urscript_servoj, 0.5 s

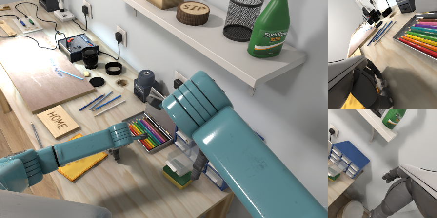R joints 131 0 -84 81 -96 96 -99, 477 73 422, 0 0 -100, 100 0 0, 96, tips 15 -12 123, 21 106 124, 4 106 125. L joints 31 46 -22 84 12 -98 96, 479 520 1, 0 0 -100, -3 -100 0, 15, tips 17 -26 106, 17 -69 108, 6 -44 74. Torso joints 275. Camera 152 -136 863, 49 57 -66, 79 -60 6
servoj([2.2777, -0.0028, -1.4577, 1.4194, -1.6780, 1.6695, -1.7295]) # right
rq_move(0) # right
set_thumb([0.015, -0.012, 0.123]) # right
set_index([0.021, 0.106, 0.124]) # right
set_middle([0.004, 0.106, 0.125]) # right
servoj([0.5491, 0.7967, -0.3873, 1.4732, 0.2158, -1.7072, 1.6736]) # left
rq_move(214) # left
set_thumb([0.017, -0.026, 0.106]) # left
set_index([0.017, -0.069, 0.108]) # left
set_middle([0.006, -0.044, 0.074]) # left
set_torso([0.275])

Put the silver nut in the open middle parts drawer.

servoj([0.5449, 0.7939, -0.3881, 1.4632, 0.2122, -1.6944, 1.6755]) # left
rq_move(233) # left
set_thumb([0.017, -0.031, 0.106]) # left
set_index([0.017, -0.064, 0.108]) # left
set_middle([0.006, -0.044, 0.075]) # left
